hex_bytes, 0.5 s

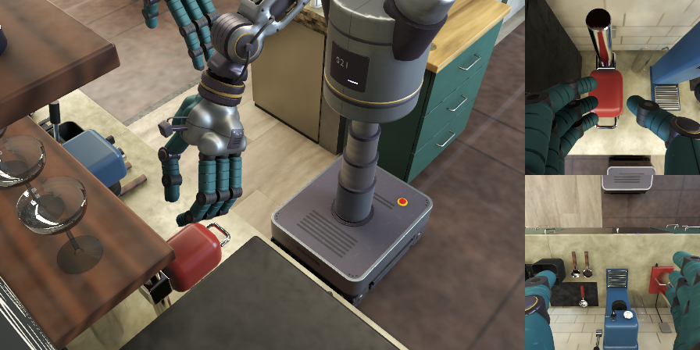R -234 700 1119, 0 100 0, 71 0 -70, 202, tips 0 -119 232, 37 116 235, 0 116 235, -37 116 235. L -185 805 666, -35 86 -37, -71 1 71, 51, tips 0 41 232, 37 -38 235, 0 -38 235, -37 -39 235. Camera 2194, -2 74 67, 100 3 0

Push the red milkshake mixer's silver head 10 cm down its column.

7FF7FF80180080080000080080080080080080080080080080080080046E7FE4A18008008006B3800963803800697802800697802800699801
